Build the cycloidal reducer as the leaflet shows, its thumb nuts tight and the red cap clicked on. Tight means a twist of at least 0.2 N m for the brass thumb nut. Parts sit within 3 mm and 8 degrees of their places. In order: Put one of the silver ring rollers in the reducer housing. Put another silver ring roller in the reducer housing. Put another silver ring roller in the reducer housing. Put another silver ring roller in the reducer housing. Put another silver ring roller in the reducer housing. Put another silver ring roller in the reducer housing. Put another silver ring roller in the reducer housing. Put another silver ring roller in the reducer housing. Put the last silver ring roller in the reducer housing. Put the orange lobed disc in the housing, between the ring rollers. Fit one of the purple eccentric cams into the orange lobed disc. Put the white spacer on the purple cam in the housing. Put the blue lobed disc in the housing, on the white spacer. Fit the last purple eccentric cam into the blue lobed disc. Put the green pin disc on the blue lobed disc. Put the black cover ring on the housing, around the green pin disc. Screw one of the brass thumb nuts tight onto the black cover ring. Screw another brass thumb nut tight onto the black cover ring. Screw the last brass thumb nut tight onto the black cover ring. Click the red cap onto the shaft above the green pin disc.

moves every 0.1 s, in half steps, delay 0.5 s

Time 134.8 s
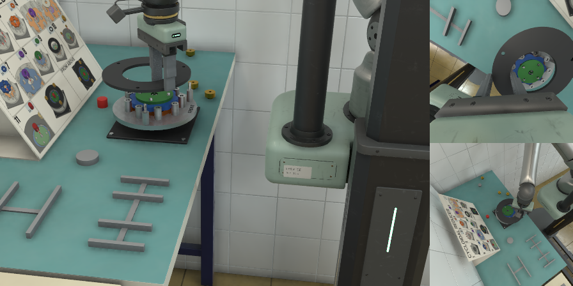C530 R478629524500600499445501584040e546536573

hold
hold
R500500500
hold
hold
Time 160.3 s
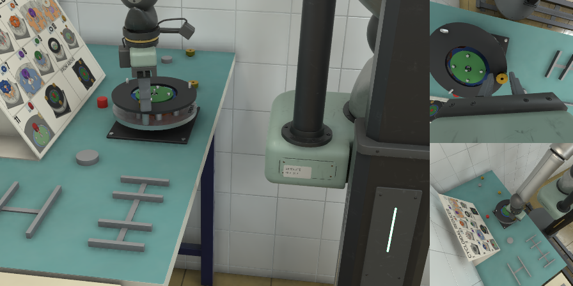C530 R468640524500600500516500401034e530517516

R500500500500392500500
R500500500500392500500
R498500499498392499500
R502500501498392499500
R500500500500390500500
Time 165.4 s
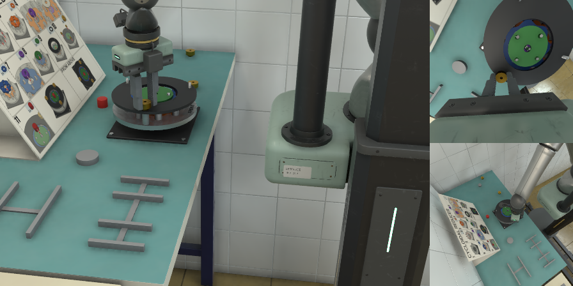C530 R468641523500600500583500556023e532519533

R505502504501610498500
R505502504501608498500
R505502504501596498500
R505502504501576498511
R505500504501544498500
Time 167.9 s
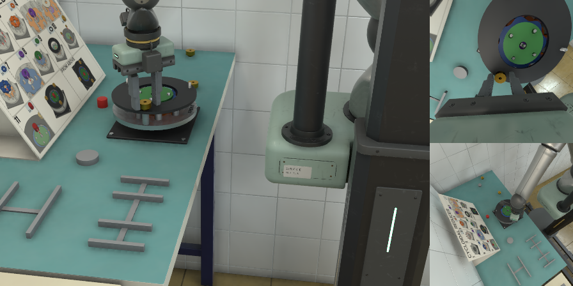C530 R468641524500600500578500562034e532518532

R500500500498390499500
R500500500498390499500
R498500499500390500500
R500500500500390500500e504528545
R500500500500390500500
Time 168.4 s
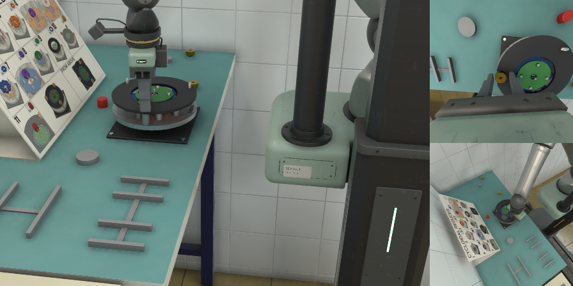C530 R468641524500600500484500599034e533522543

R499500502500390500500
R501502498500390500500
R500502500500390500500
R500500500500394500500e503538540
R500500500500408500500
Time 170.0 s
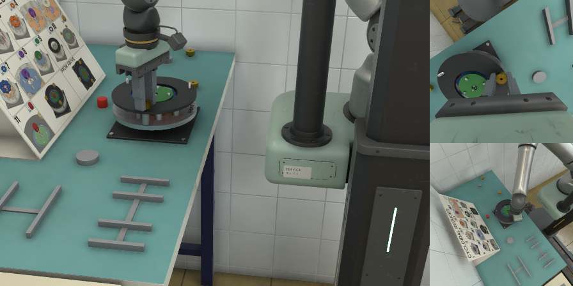C530 R468641524500600500450500414023e535541569

R502502507501618498500
R502502507501618498500
R502502507502618497500
R502502507502618497500
R504502508502618497500
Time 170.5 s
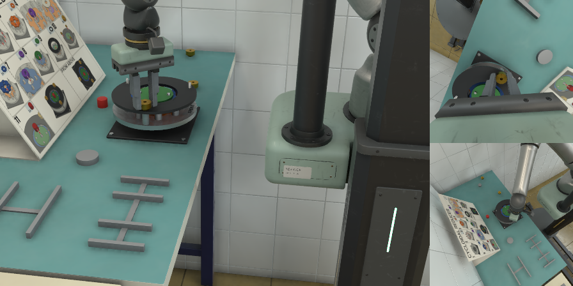C530 R468641523500600499408500460023e535535563

R505502506501618498500
R505502506501618498500
R505502506500616497500
R505502506500618497500
R505502504500618497500
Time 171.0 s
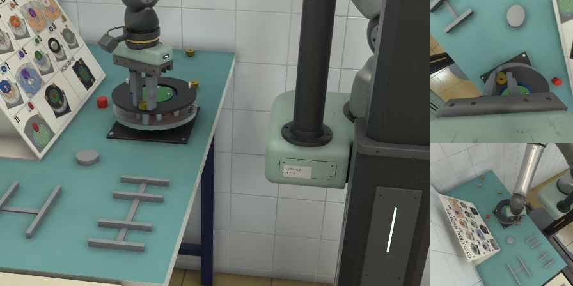C530 R467641524499600499422500563023e534527552

R505502504500616497500e495490466
R505502504500618497500
R505502504500618497500
R505502504500618497500
R503502502500616497500
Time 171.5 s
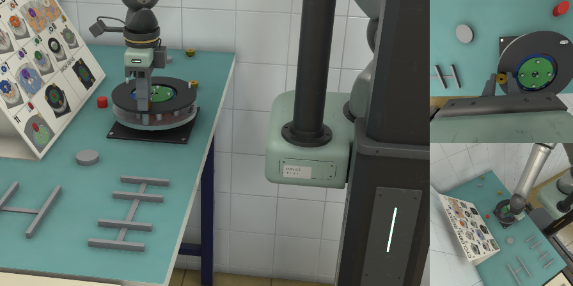C530 R467641524499600499519501598023e533521539

R503502502501616498500
R503502502501618498500
R503502502500618497500
R502502504500616497500
R502502504501602498500
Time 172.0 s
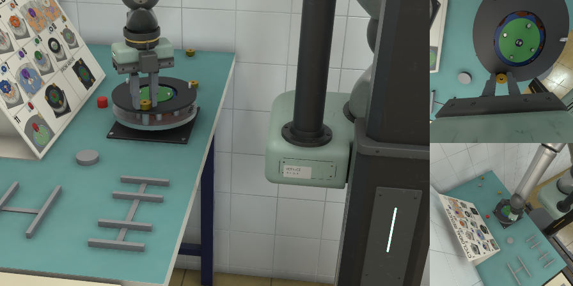C530 R467641524499600499596501529023e532518529

R500502503501586498500
R497500500500574500500
R496500502502562501500
R498500503502550501500
R498500503500538500500e496500479
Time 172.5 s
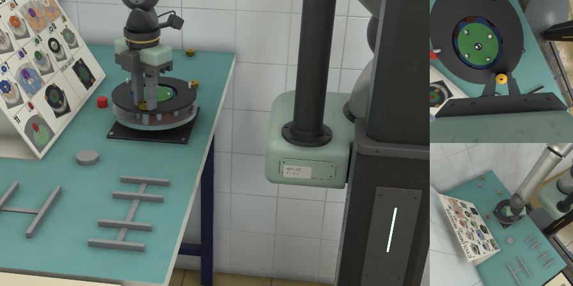C530 R468641524500600499572499431024e530517519

R498500503500528500500
R496500505502520501500
R496500505502514501500e500502487
hold
hold
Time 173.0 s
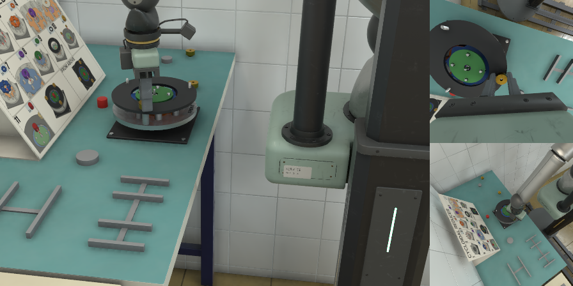C530 R468641524500600500518500402024e529517513

hold
R500500500500500500500
hold
hold
hold
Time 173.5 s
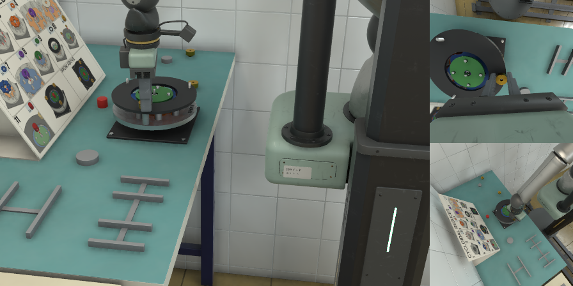C530 R468641524501600500505500400024e529517510

R499500502500502500510
R498500503500504500500
R498500503502506501500e499500492
Re500500490
R498496499
R499488502
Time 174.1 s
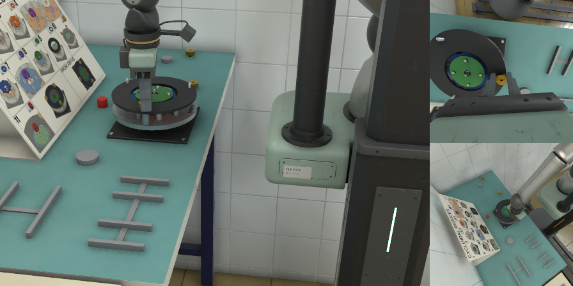C530 R468641524501600500505500400028e529517510

R501476506500494500500e512490494
R505462514500484500500e523484500
R510460533500468500500e528482516
R522478564498442499500
R528498589498418499503
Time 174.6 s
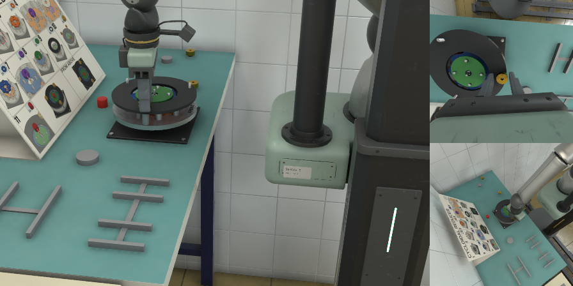C530 R468640524500600500503500400034e529517509

R530510603499408502500
R533514605499404502500
R535516606500402500500
R532514607500402500500
R532514607500402500500
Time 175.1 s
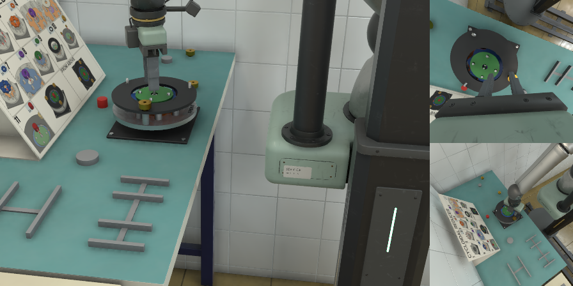C530 R471633535501600500536500407035e534514513

R533514605500404500503
R533514605500404500500
R532518597500410500500
R525528576502428501500
R516536552502452501500
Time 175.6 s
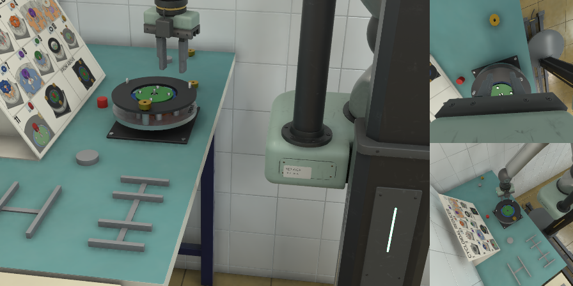C530 R480637564500600500596500472037e537515532

R508544526500476500500
R503544510500492500500
R500530500
R500516497
R500506500
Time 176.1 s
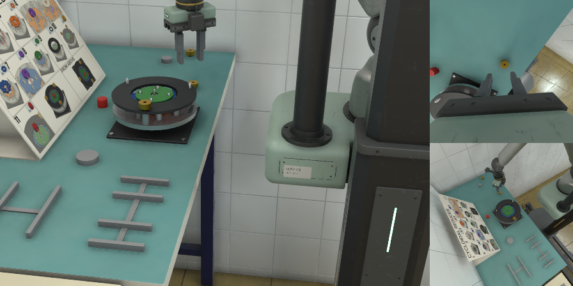C530 R488643589500600500588500548040e543521552

hold
hold
hold
R501504498
R502508497
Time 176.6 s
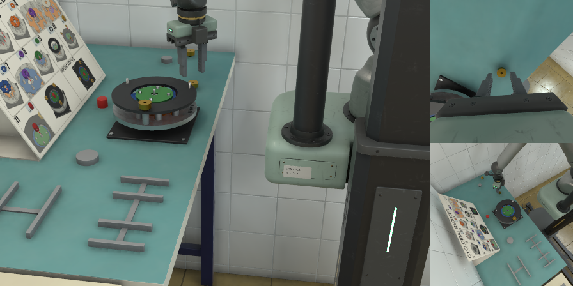C530 R488651591500600500584500554040e540526557

R501516496
R500524497
R501528498
R501526498
R500518500
R500510500500500500460
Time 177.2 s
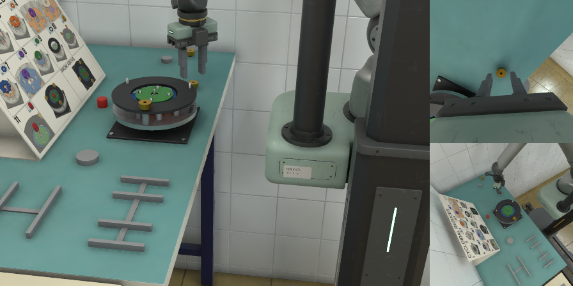C530 R489652591500600500584500554040e540526557

R500504500
hold
hold
hold
hold
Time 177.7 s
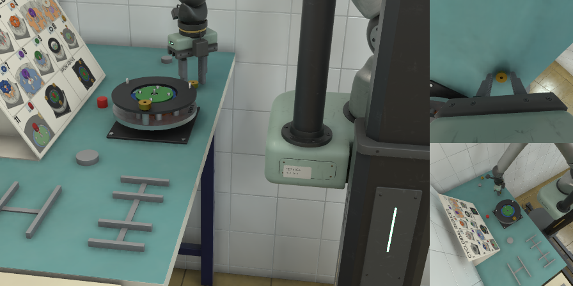C530 R489658590500600500584500554040e537530559

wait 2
R500500500
R500492500
R500482500
R501462498500496500500
R499446494500490500500
R500446480500470500500
R499456464500444500500
R499464452500424500500
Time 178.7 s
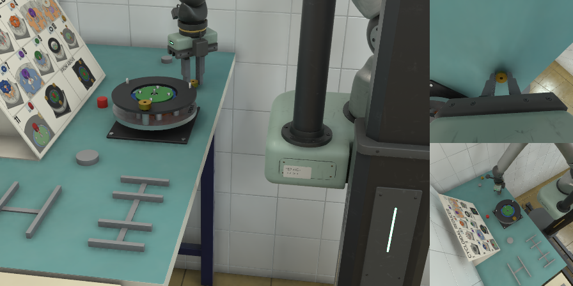C530 R489657590500600500584500554025e537530559

R499470444498412499500
R499472442498408499500
R499472442500406500500
R499472442500406500500
R499472442500406500500
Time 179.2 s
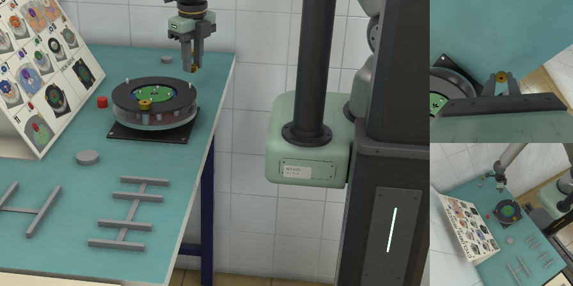C530 R489645584500600500563500578025e544522555

R499472442500406500500
R502474441498406499500
R500478443498410499500
R498486449500416500500
R499504462500438500500
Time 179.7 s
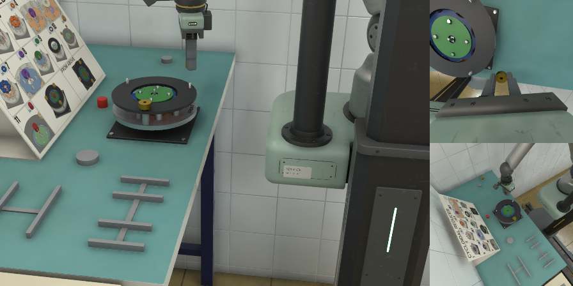C530 R488637568500600500479500598025e551517551

R498520476500462500500
R500524487497482500500
R501516496
R500508500500500500500
hold
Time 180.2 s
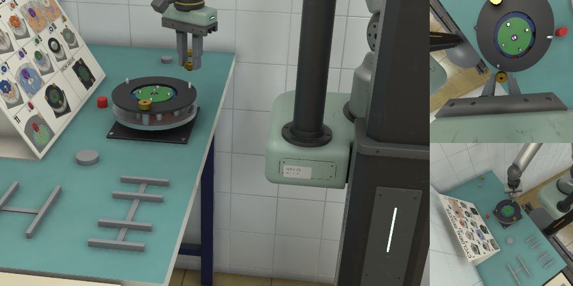C530 R489632553500600501413500550025e557513549

R500500500
hold
hold
hold
R500502500500498500500
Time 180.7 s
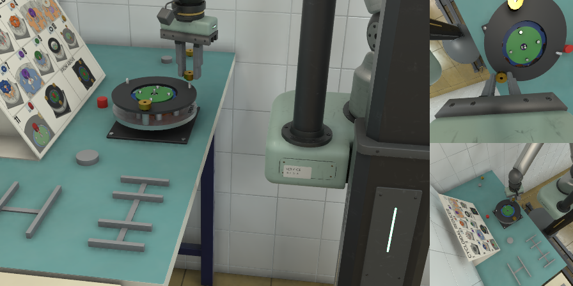C530 R488636551500600500408500539025e555515551

R500504503
R500506503502498501500
R500506500
R500508500
R500510500
R500510500
R500508500
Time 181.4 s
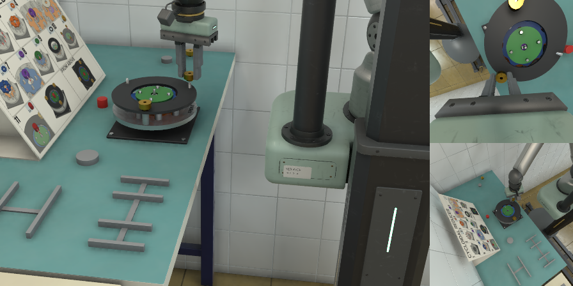C530 R489636551500600500408500538025e554516552

R500506500
R500504500
hold
hold
R500502500500532500500
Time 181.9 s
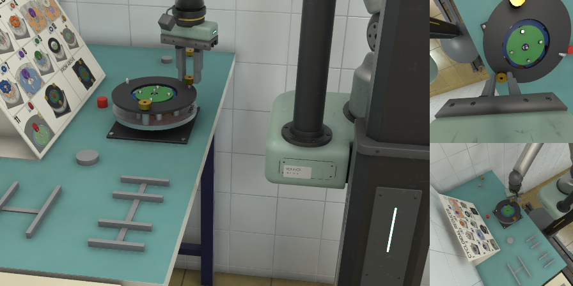C530 R489639551500600500407500538025e553516552

R500502500498566499500
R500504500498590499500
R500504500500606500500
R500504500500614500500
R500504500500614500500
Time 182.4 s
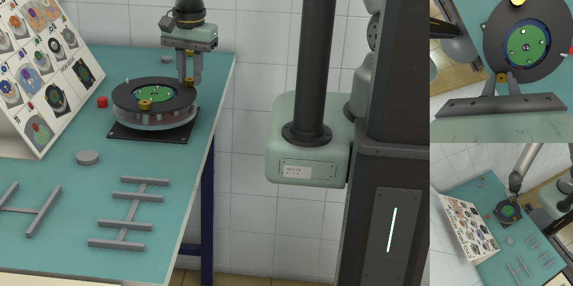C530 R489640551500600500409500541025e553517553

R500504500500616500500
R500504500500614500500
R500504500498614499500
R500504500498616499500
R500504500500616500500
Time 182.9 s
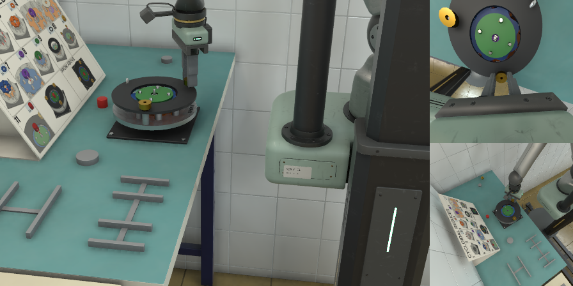C530 R489640551500600500478500598025e549514545

R499504502500614500500
R499504502500614500500
R500504503500616500500
R502504501500616500500
R502504501500616500500
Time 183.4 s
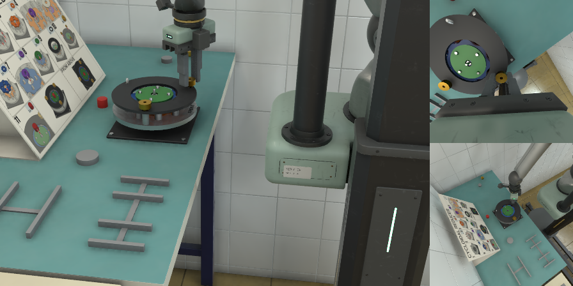C530 R489640551500600499576501565024e546512536

R502504501500614500500
R502504501498614499500
R502504501500616497500
R502504501501612498500
R502502501501598498500
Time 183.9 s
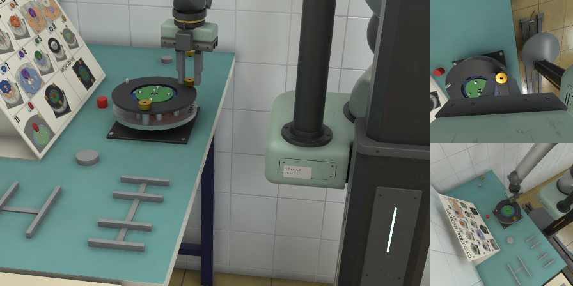C530 R489640551499600500593500464024e542512528

R502504501500578500510
R502504501500546500500
hold
R500500500
R500498500500494500500
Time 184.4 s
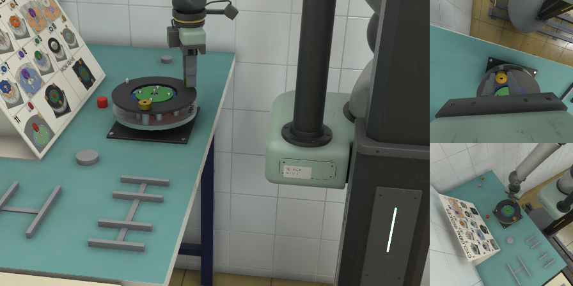C530 R489640551500600500514500401024e539512521

R500500500500470500500
R500500500500442500500
R500500500500416500500
R500500500500398500500
R500500500500392500500
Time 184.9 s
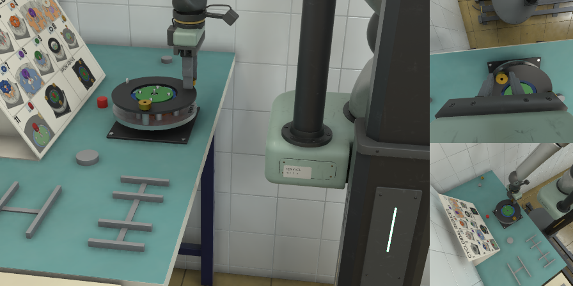C530 R489640551500600500487500401034e537512519

R500500500500392500500
R500500500500392500500
R500500500499392502500
R500500500499392502500
R500500500500392500500
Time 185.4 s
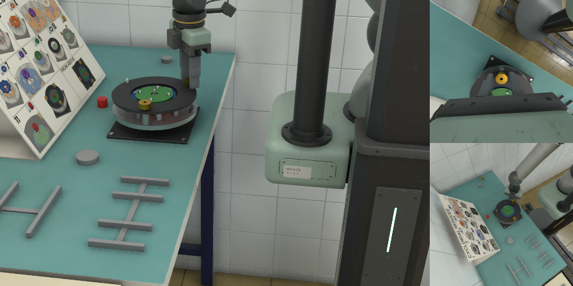C530 R489640551500600500555500416034e539512523

R500500500500392500500
R500500500500392500500
R500500500500392500500
R498502499500392500500
R500500500500392500500
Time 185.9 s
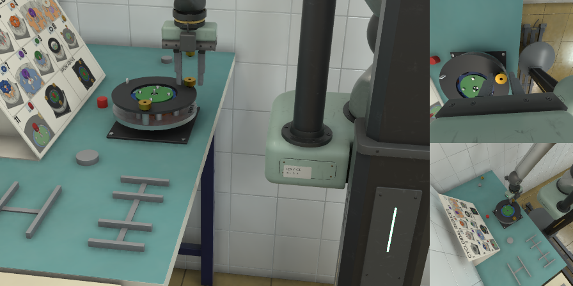C530 R489640551500600499600500504034e543512530

R500500500499392502500
R500500500499392502500
R502500501500392500500
R500500500502390501500
R500500500502390501500
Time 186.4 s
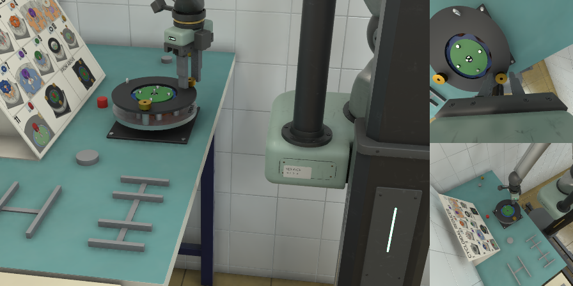C530 R489640551500600500547500588034e546513538

R500502500500392500500
R500500500500392500500
R500500500500392500500
R500500500500392500500
R500502500500392500500
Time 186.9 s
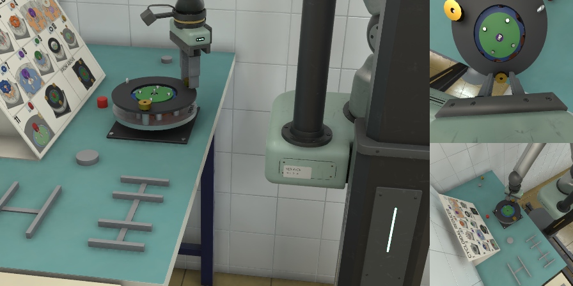C530 R489640551500600500448500585034e550515546

R500500500500396500500
R500500500499408502500
R500500500499428502465
R500500500500460500500
R500500500500486500500
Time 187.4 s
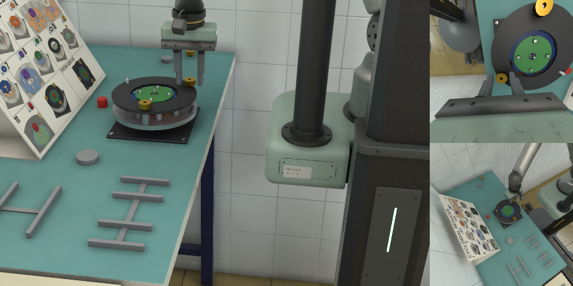C530 R489640551500600500400500499034e554519556

hold
hold
hold
R502500501501532498500
R502500501501564498500
